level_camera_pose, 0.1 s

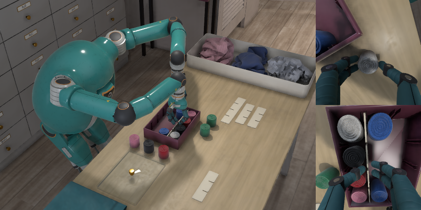R 63 1205 1414, 0 100 0, -87 0 49, 12, tips 0 -15 145, 12 14 146, -12 14 147. L 70 1218 1618, 1 100 -1, -47 1 88, 45, tips 0 32 145, 12 -31 147, -12 -30 146. Base. Camera 1262, -1 62 79, 100 2 0
R516801603500600500413500549012t500500500i500500500m500500500 L518804655501600499453501588045t500500500i500500500m500500500 B500500500

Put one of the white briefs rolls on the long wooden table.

R516803604500600500413500549013 L518800655501600499453501588055t500506500i500494500m500495500
